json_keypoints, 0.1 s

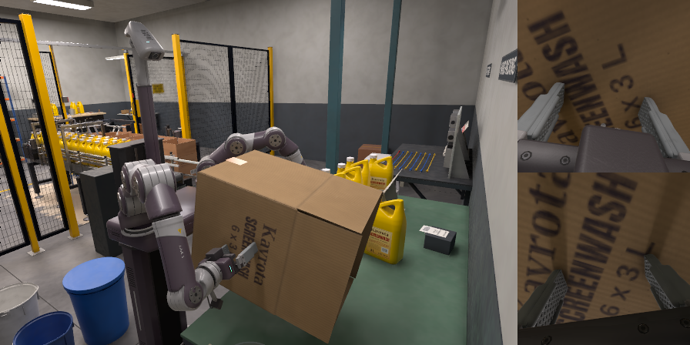R 442 -157 342, -1 100 -1, -95 -2 -31, 94. L 438 200 345, 2 -100 -1, -94 -2 -34, 93. Base. Camera 898 -793 806, -49 82 -29, 86 50 -3
{"right": {"points": [443.4, -276.9, 342.9, 495.8, -156.0, 359.8, 387.6, -157.9, 323.9]}, "left": {"points": [435.6, 320.4, 346.0, 384.5, 199.6, 326.4, 491.2, 201.3, 364.3]}, "base": [0.0, 0.0, 0.000]}

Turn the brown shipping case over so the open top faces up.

{"right": {"points": [442.7, -271.8, 333.2, 490.4, -150.7, 359.5, 389.6, -153.1, 306.3]}, "left": {"points": [435.7, 315.6, 336.8, 388.3, 194.9, 308.4, 487.8, 196.3, 362.6]}, "base": [-0.1, -0.2, -0.001]}
